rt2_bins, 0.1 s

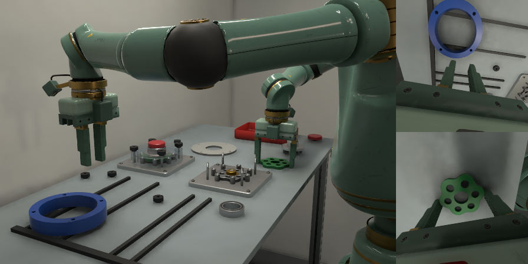R 332 -125 833, 0 0 -100, -100 -5 0, 88. L 542 396 958, 0 0 -100, -8 -100 0, 27. Base. Camera 5 981 1195, 45 -86 -24, -89 -46 0

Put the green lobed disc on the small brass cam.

0 128 128 129 128 128 128 74 128 128 128 128 128 128 193 128 128 128
